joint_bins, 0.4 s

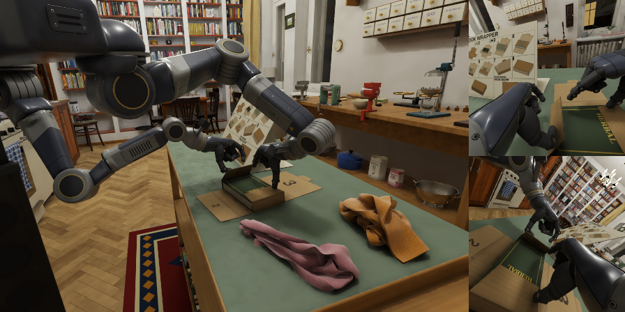R joints 18 97 126 83 -79 -110 -157, 406 -362 65, 20 31 -93, 48 79 37, 60, tips 11 -4 124, 15 98 125, 6 43 74, -10 40 66, -21 39 59. L joints -81 36 39 82 -23 -52 36, 434 -258 66, 10 -53 -84, -96 18 -23, 37, tips 15 -11 114, 15 -82 115, 7 -44 74, -10 -40 66, -21 -39 59. Torso joints 536. Base. Camera -269 -640 368, 83 46 -32, 48 -88 -4

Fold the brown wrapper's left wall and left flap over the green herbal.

123 129 125 130 128 132 130 169 130 127 128 128 128 128 128 128 128 128 128 128 128 128 128 122 126 127 116 117 139 145 100 128 128 128 128 128 128 128 128 128 128 128 128 128 128 128 128 128 128 128
